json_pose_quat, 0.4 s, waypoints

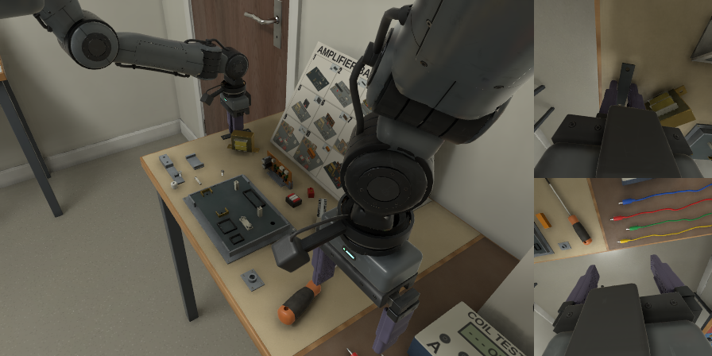R 273 -416 230, 0 0 -100, 0 -100 0, 94. L 510 294 12, 0 0 -100, -9 -100 0, 22. Base. Camera 47 -577 630, 43 65 -63, 84 -55 0
{"right": {"position": [0.273, -0.416, 0.230], "rotation": [0.000, -1.000, 0.000, 0.000], "gripper": 0.094}, "left": {"position": [0.510, 0.294, 0.012], "rotation": [0.001, 0.999, -0.045, 0.000], "gripper": 0.022}, "base": [0.000, 0.000, 0.000]}

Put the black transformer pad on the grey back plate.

{"right": {"position": [0.273, -0.415, 0.229]}, "left": {"position": [0.509, 0.294, 0.022], "rotation": [-0.002, 0.999, -0.045, -0.001], "gripper": 0.016}}
